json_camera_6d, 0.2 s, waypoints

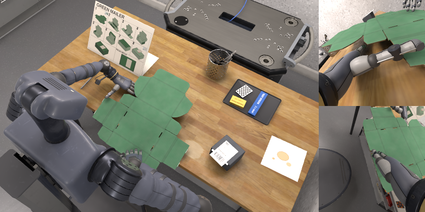R -132 309 1382, 3 68 73, -17 -72 68, 28, tips 55 104 74, 26 144 97, 5 149 107, -18 145 97, -40 123 85. L -183 -53 1645, 18 69 71, -88 -21 43, 96, tips 123 -3 32, 27 -144 97, 4 -153 102, -18 -145 97, -38 -123 85. Base. Camera 2063, 0 -55 -83
{"right": {"position": [-0.132, 0.309, 1.382], "rotation": [-0.986, 0.139, -0.094, -0.166, -0.717, 0.677], "gripper": 0.028, "thumb": [0.055, 0.104, 0.074], "index": [0.026, 0.144, 0.097], "middle": [0.005, 0.149, 0.107], "ring": [-0.018, 0.145, 0.097], "little": [-0.040, 0.123, 0.085]}, "left": {"position": [-0.183, -0.053, 1.645], "rotation": [-0.439, 0.697, -0.567, -0.881, -0.208, 0.426], "gripper": 0.096, "thumb": [0.123, -0.003, 0.032], "index": [0.027, -0.144, 0.097], "middle": [0.004, -0.153, 0.102], "ring": [-0.018, -0.145, 0.097], "little": [-0.038, -0.123, 0.085]}, "base": [0.000, 0.000, 0.000]}

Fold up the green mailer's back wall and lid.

{"right": {"position": [-0.131, 0.306, 1.380], "rotation": [-0.986, 0.139, -0.094, -0.166, -0.717, 0.677], "gripper": 0.028, "thumb": [0.055, 0.104, 0.074], "index": [0.026, 0.144, 0.097], "middle": [0.004, 0.153, 0.102], "ring": [-0.018, 0.144, 0.098], "little": [-0.040, 0.123, 0.085]}, "left": {"position": [-0.183, -0.053, 1.645], "rotation": [-0.439, 0.697, -0.567, -0.881, -0.208, 0.426], "gripper": 0.096, "thumb": [0.122, 0.000, 0.031], "index": [0.027, -0.144, 0.097], "middle": [0.004, -0.153, 0.102], "ring": [-0.018, -0.145, 0.097], "little": [-0.038, -0.122, 0.086]}, "base": [0.000, 0.000, 0.000]}
